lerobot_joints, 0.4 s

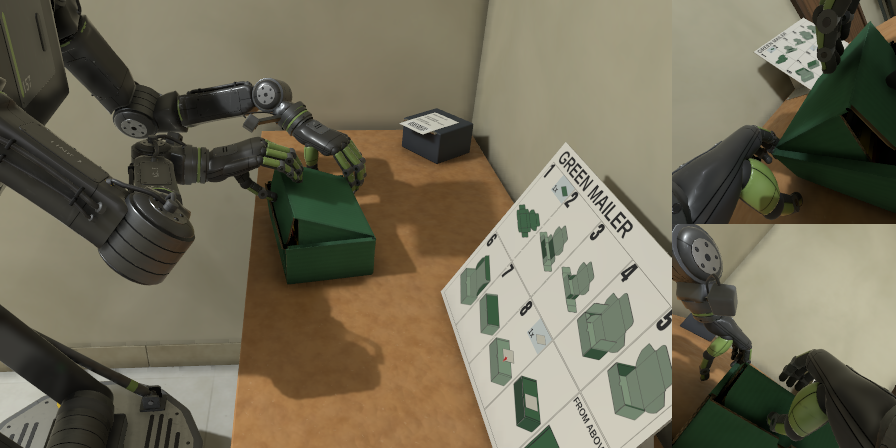R joints 53 17 -101 112 -33 -94 96, 458 32 910, 71 7 -70, 70 7 71, 45, tips 14 16 124, 21 76 125, 4 76 126, -12 76 122, -28 78 109. L joints 21 21 -18 91 50 -52 -27, 564 138 840, 26 -22 -94, -73 59 -34, 58, tips 15 -11 124, 21 -84 126, 4 -83 125, -13 -83 122, -27 -86 109. Torso joints 443. Base. Camera 440 -937 1422, 10 85 -52, 99 -10 2
{"right_j1.pos": 53.3, "right_j2.pos": 16.9, "right_j3.pos": -101.4, "right_j4.pos": 111.9, "right_j5.pos": -33.1, "right_j6.pos": -94.5, "right_j7.pos": 96.0, "right_grip.pos": 47, "right_thumb_x.pos": 14.4, "right_thumb_y.pos": 16.2, "right_thumb_z.pos": 124.4, "right_index_x.pos": 21.0, "right_index_y.pos": 76.2, "right_index_z.pos": 125.2, "right_middle_x.pos": 3.9, "right_middle_y.pos": 75.8, "right_middle_z.pos": 125.7, "right_ring_x.pos": -12.3, "right_ring_y.pos": 76.5, "right_ring_z.pos": 121.8, "right_little_x.pos": -27.7, "right_little_y.pos": 78.4, "right_little_z.pos": 109.0, "left_j1.pos": 21.5, "left_j2.pos": 21.4, "left_j3.pos": -17.6, "left_j4.pos": 90.8, "left_j5.pos": 49.7, "left_j6.pos": -52.3, "left_j7.pos": -26.7, "left_grip.pos": 60, "left_thumb_x.pos": 14.7, "left_thumb_y.pos": -10.7, "left_thumb_z.pos": 124.1, "left_index_x.pos": 20.8, "left_index_y.pos": -84.1, "left_index_z.pos": 125.8, "left_middle_x.pos": 4.4, "left_middle_y.pos": -83.0, "left_middle_z.pos": 125.2, "left_ring_x.pos": -12.8, "left_ring_y.pos": -82.8, "left_ring_z.pos": 121.9, "left_little_x.pos": -27.3, "left_little_y.pos": -85.6, "left_little_z.pos": 109.0, "t1.pos": 442.8, "forward.pos": 0.0, "left.pos": 0.0, "turn_left.pos": 0.0}

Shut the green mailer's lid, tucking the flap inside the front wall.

{"right_j1.pos": 53.4, "right_j2.pos": 17.6, "right_j3.pos": -99.6, "right_j4.pos": 113.4, "right_j5.pos": -28.2, "right_j6.pos": -93.2, "right_j7.pos": 94.1, "right_grip.pos": 46, "right_thumb_x.pos": 15.7, "right_thumb_y.pos": 16.3, "right_thumb_z.pos": 124.3, "right_index_x.pos": 20.9, "right_index_y.pos": 75.8, "right_index_z.pos": 125.9, "right_middle_x.pos": 4.0, "right_middle_y.pos": 75.8, "right_middle_z.pos": 125.7, "right_ring_x.pos": -12.2, "right_ring_y.pos": 76.6, "right_ring_z.pos": 121.8, "right_little_x.pos": -27.6, "right_little_y.pos": 78.3, "right_little_z.pos": 108.9, "left_j1.pos": 21.4, "left_j2.pos": 21.4, "left_j3.pos": -17.6, "left_j4.pos": 90.9, "left_j5.pos": 49.7, "left_j6.pos": -52.2, "left_j7.pos": -26.8, "left_grip.pos": 59, "left_thumb_x.pos": 14.8, "left_thumb_y.pos": -10.9, "left_thumb_z.pos": 124.1, "left_index_x.pos": 21.3, "left_index_y.pos": -82.4, "left_index_z.pos": 126.0, "left_middle_x.pos": 4.5, "left_middle_y.pos": -83.1, "left_middle_z.pos": 125.2, "left_ring_x.pos": -12.7, "left_ring_y.pos": -82.7, "left_ring_z.pos": 121.8, "left_little_x.pos": -27.9, "left_little_y.pos": -85.0, "left_little_z.pos": 108.8, "t1.pos": 442.8, "forward.pos": -0.1, "left.pos": 0.0, "turn_left.pos": 0.0}
